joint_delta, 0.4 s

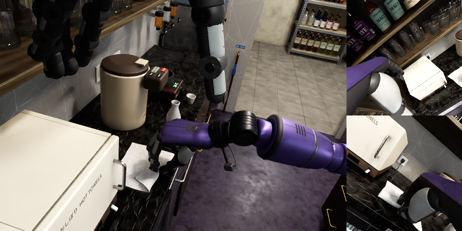R joints -19 23 1 122 8 -45 16, 620 -445 956, 35 0 -94, 94 0 35, 2, tips 26 64 218, 42 91 220, 11 93 220, -17 74 99, -39 73 90. L joints 113 14 -81 117 -101 101 -80, 560 -38 1508, 0 0 -100, -100 0 0, 168, tips 26 18 216, 37 -182 218, 7 -183 219, -22 -184 213, -49 -181 180. Torso joints 740. Camera 442 299 1671, 17 -82 -54, -95 -28 12

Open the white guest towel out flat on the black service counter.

R500500500500500500500526t500491500i500519500m500516499r500496511l502495513
